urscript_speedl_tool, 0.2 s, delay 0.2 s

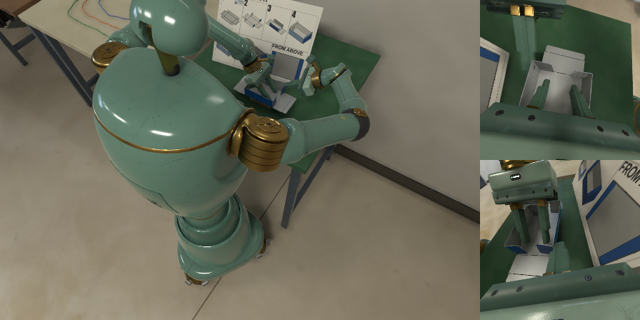R 133 887 844, -80 51 31, 36 -1 93, 0. L 71 896 812, 51 79 -34, -56 1 -83, 40. Base. Camera 942, -5 86 50, 100 6 0

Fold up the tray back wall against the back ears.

speedl(in_tool([0.004, -0.004, 0.005, 0.00, 0.00, 0.00]), a=5) # right
rq_move(254) # right
speedl(in_tool([0.000, 0.000, 0.000, 0.00, 0.00, 0.00]), a=5) # left
rq_move(162) # left
set_base([0.000, 0.000, 0.00])
